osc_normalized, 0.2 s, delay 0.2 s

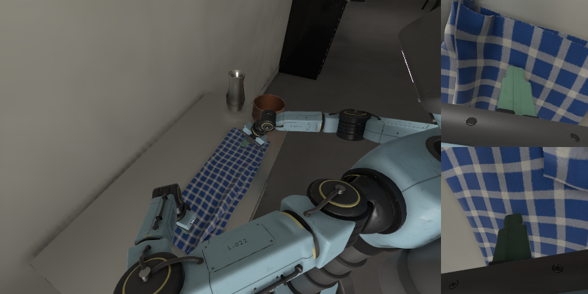R 546 174 33, 32 32 -89, -63 -63 -45, 0. L 216 527 31, -10 -9 -99, 70 70 -14, 0. Camera -74 482 743, 65 -20 -73, -30 -96 -1

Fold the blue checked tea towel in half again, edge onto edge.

[-0.004, -0.004, -0.025, 0.000, 0.000, 0.000, 0.99, 0.003, -0.004, -0.034, 0.000, 0.000, 0.000, 1.00]
